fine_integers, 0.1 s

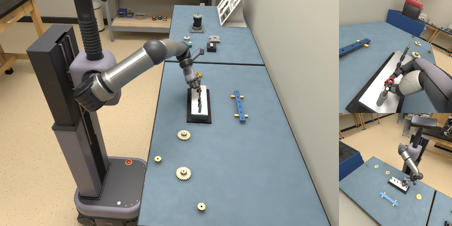R 483 109 62, 48 -1 -88, -1 -100 1, 5, tips 12 26 104, 14 49 106, 6 38 53, -8 36 47. Base. Camera 414 -879 770, -5 75 -66, 100 8 0
48270,10877,6175,30345,-140,7688,513,1186,2587,10446,1400,4905,10567,567,3815,5298,-823,3607,4731,0,0,0

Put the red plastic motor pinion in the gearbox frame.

48241,10899,6175,30351,-121,7693,845,1189,2299,10443,1304,5149,10565,567,3818,5355,-820,3595,4772,-1,-10,0
